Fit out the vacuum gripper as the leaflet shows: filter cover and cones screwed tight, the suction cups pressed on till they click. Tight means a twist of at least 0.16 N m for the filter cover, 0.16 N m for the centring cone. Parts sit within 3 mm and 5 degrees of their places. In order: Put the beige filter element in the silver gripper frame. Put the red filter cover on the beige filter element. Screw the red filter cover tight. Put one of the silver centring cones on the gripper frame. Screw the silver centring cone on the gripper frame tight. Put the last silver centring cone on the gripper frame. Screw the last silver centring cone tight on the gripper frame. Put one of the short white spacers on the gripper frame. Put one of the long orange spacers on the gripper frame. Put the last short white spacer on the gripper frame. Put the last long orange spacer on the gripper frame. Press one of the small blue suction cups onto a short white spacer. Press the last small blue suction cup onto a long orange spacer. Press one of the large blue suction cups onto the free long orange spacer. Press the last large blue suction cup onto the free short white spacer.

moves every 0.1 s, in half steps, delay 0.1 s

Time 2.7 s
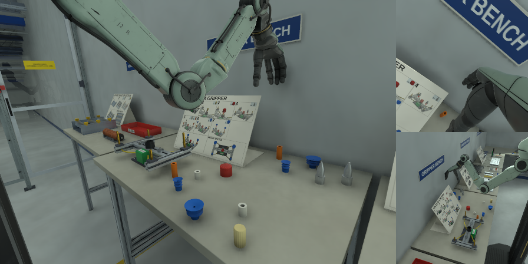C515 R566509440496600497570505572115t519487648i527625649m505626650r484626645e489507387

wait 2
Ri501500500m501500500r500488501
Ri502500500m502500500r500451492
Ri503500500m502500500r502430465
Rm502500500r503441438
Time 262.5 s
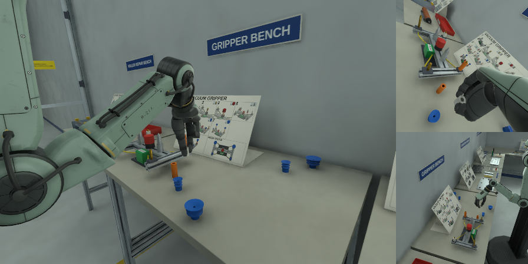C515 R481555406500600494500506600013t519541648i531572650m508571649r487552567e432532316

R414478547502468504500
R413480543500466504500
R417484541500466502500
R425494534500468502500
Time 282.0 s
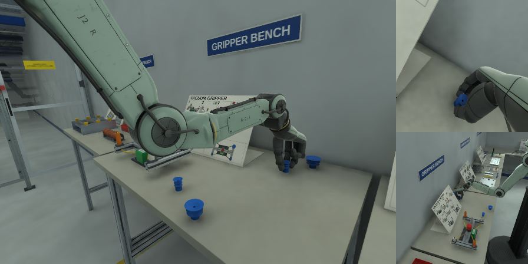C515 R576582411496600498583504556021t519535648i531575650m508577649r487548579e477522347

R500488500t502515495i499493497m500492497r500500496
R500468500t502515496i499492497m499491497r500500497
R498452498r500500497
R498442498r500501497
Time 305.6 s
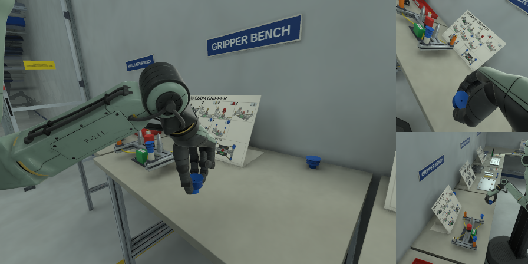C515 R497562363497600496537505593036t519528648i531583650m508583650r487551567e409528317

R525468580
R515476587502498502500
R501478588
R491480589502498500500
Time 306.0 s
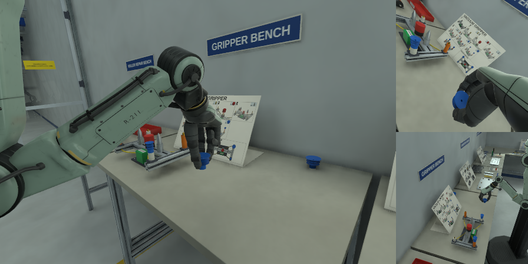C515 R501555381497600495535506593036t519528648i531582650m508583650r487551567e425531316

R483478592
R480476594502498500500
R478476594
R474476594502498500500
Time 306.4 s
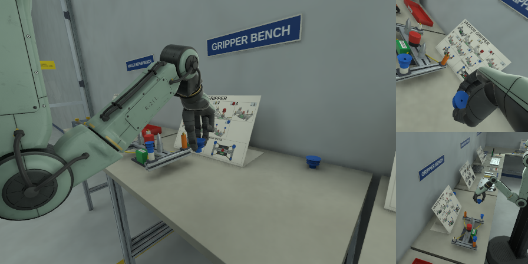C515 R498550402497600495534506594036t519528648i531582650m508583650r487551567e437533322

R472478595
R470480595502498500500
R468478595
R469480593502498502500
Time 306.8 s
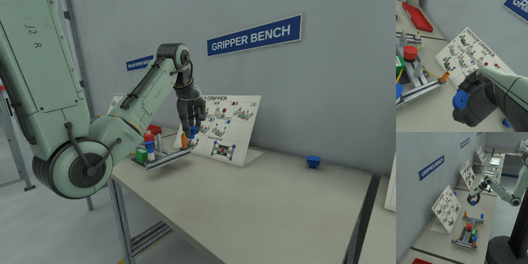C515 R491545423498600495533506594036t519528648i531582650m508583650r487551567e446532335

R471486589
R473494582502498500500
R477506562
R485518537502498500500
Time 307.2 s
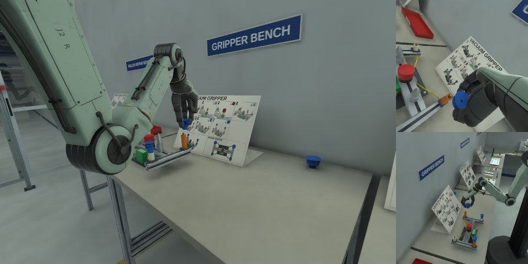C515 R485543442497600495532506595036t519528648i531582650m508583650r487551567e449529347

R493514517t504524494
hold
hold
R500502500
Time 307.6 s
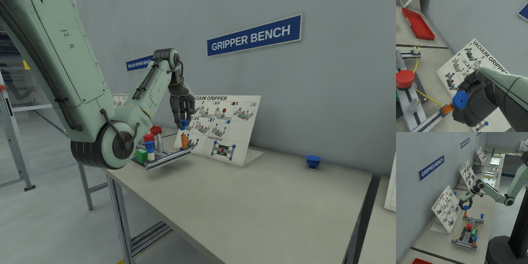C515 R483545446497600496532505595036t520527648i532582650m508582650r487551567e448529347

R500502500
R500504500
R500508500
R502512502
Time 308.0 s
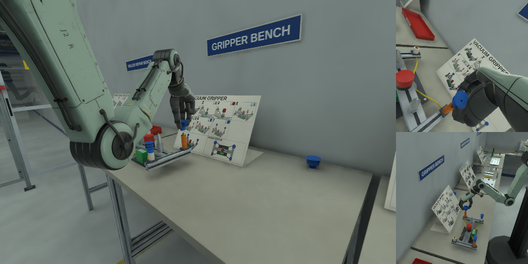C515 R483546446497600496531505595036t520527648i532582650m508582650r487551567e448530347

R502514502
R500514502
R500516502
R500516502t502525494
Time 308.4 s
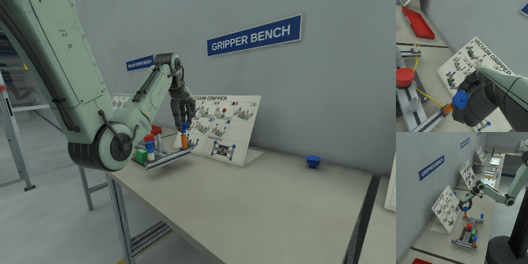C515 R483549446497600496531505595036t520527648i532582650m508582650r487551567e448530346

R500516500
R498514500
hold
R500510502
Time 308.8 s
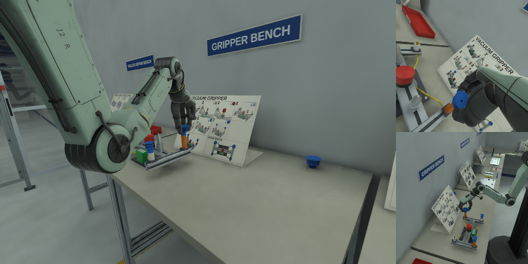C515 R483551446497600496532504595036t520527648i531582650m508582650r487551567e447530345

hold
hold
R500504502
R500500500
R500500500
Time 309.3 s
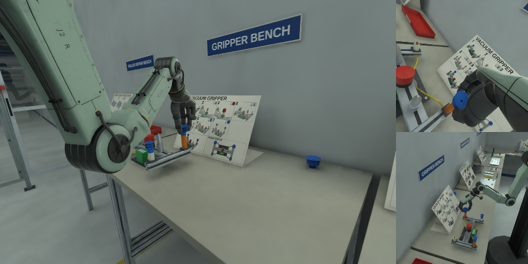C515 R483551446497600496532505595036t520527649i531582650m508582650r487551567e447530345

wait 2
Rt500513497i499494499m500495498
Rt500499500i500499500m500499500
R500500500500502500500i500501500m500501500
hold
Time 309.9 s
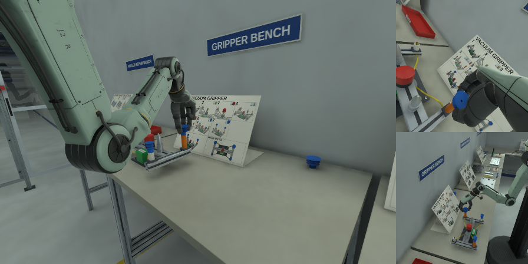C515 R483551446497600496532505595039t520525649i532583650m508583650r487551567e447530345

R500500500t500500499i500501500m500501500
Rt500499500i500501500m500501500
Rt500496500i500505500m500505500r500500501
R500494500500502500500t500492500i499509500m500510500r500498506
R500472500500500500500t500490500i499511500m500512500r500497508
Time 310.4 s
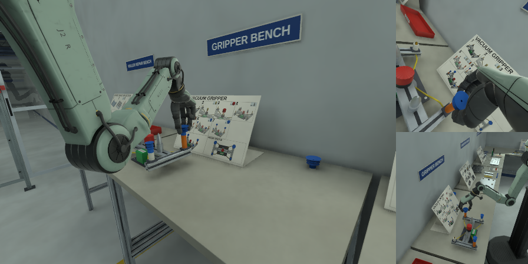C515 R483550446497600496533505594049t520521648i531589650m508589650r487551569e447530345

R508452497t500490500i499511500m500512500r500497508
R541460483500510500500t500495500m500507500r500499506
R575478466500524500500i500504500r500500504
R593496458500530500500r500501503
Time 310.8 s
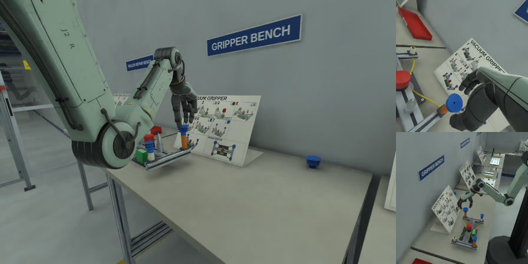C515 R489543444497600497538504592068t520512648i531599650m508600650r487548577e450529347

R595510458498530500500
R589518459498530500500r500500501
R587520457500530498500
R589522459500530498500
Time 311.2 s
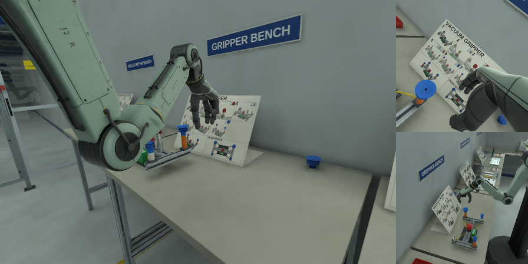C515 R510545433495600497558505581069t520512648i531600650m508600650r487549580e454529345

R589520461500532498500
R591518464500532498500
R594518470500530498500
R596518476498530498500
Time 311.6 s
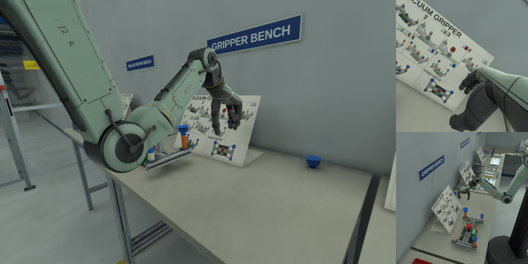C515 R530549424495600498576505565069t520512648i531600650m508600650r487548580e459528345

R597518478498532498500
R597516482500532498500
R597518484500530498500
R599520486500530498500
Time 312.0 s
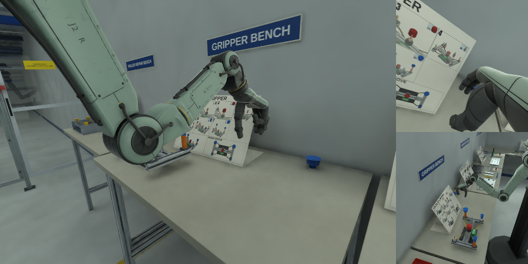C515 R551553419494600499589506546069t520512648i531600650m508600650r487548580e468525350

R600520490500532498500
R600516496500532496500
R600516498500530496500
R600518496500530498500
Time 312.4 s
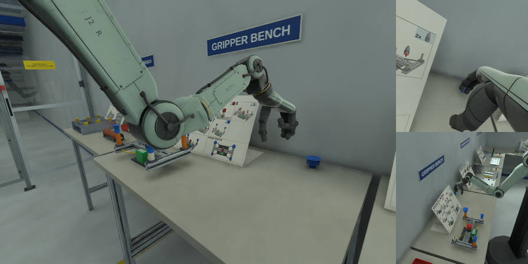C515 R573557416494600500597506523069t520512648i531600650m508600650r487548580e480518356

R598518496500530498500
R588522497500526496500
R574528500500522496500
R560536501502520496500
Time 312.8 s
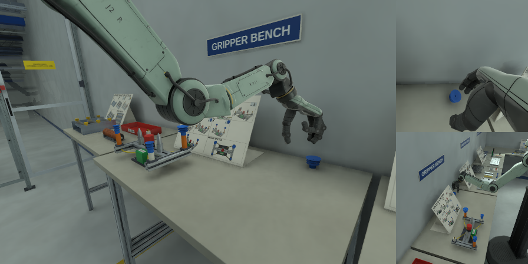C515 R595563414494600501600506500069t520512648i531600650m508600650r487548580e494507363

R546544500502516498500
R530542500500510498500
R512522501
R500506502
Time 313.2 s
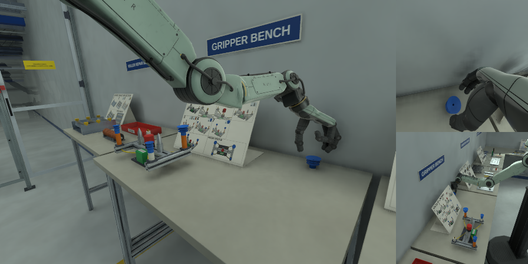C515 R602571414494600501599506492069t520512648i531600650m508600650r487548580e500500366

hold
hold
hold
R502524500
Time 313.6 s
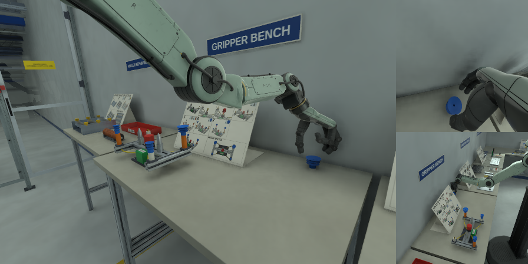C515 R602571414495600502600505492069t520512648i531600650m508600650r487548580e500501366

R502548500
R500550498
R498540500
R498524500
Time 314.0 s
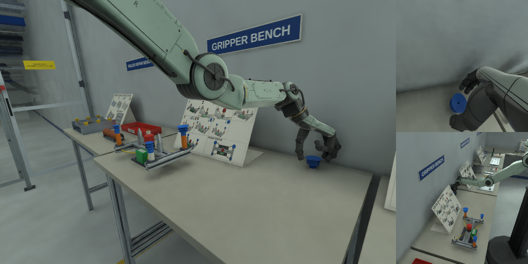C515 R602581414495600502600505492069t520512648i531600650m508600650r487548580e502498367

hold
hold
hold
hold
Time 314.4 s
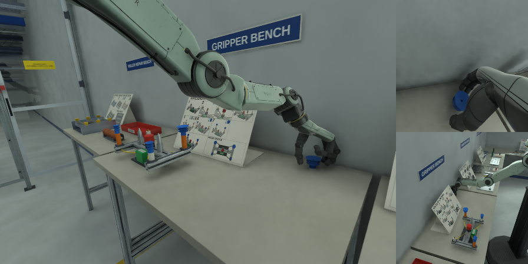C515 R602582414495600502600505492069t520512648i531600650m508600650r487548580e502498367

Rt500504500i500496500m500496500
Rt500508500i500493500m500493500
Rt500511500i500490500m500490500
Rt499511500i500489500m500489500
Rt499510500i500489500m500489500
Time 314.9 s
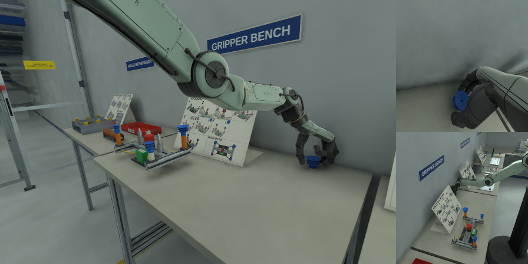C515 R602582414495600502600505492048t520523648i531589650m508590650r487548580e502498367

Rt500509500i500495500m500495500
Rt500502500i500495500m500495500
Rt501502499i500497499m500497499
Rt501512497i499493498m500493497r500500497
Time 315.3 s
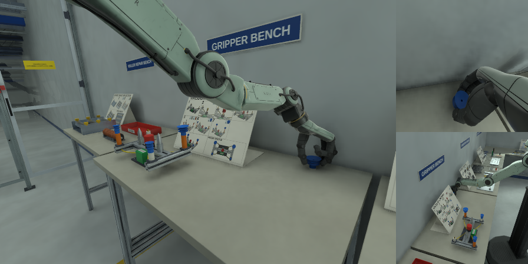C515 R602582414495600502600505492039t519526649i531584650m508584650r487548580e502498367

Rt502523494i499490497m500490496r500500496
R500488500t502524494i499489498
R500468500t502525494i499488498m499489497r500500497
R500452500r500500497
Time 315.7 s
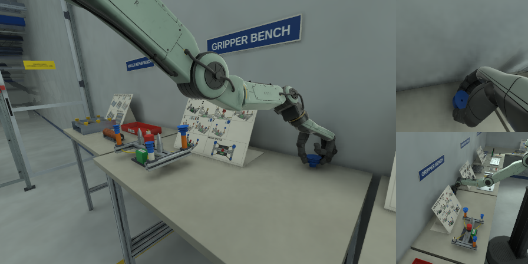C515 R602579414495600502600505492036t520528648i531583650m508583649r487548575e501499367

R500442502m499488496r500500497
R500454502i498487497m500488496r500501497
R500480500r500501497
hold
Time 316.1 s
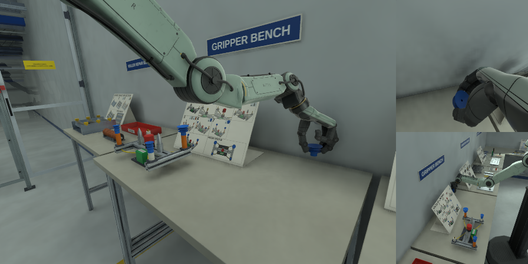C515 R602570414495600502600505492036t520528648i531583650m508583650r487549571e500501366

Rr500501497
hold
R500484500
R500458502r500502498
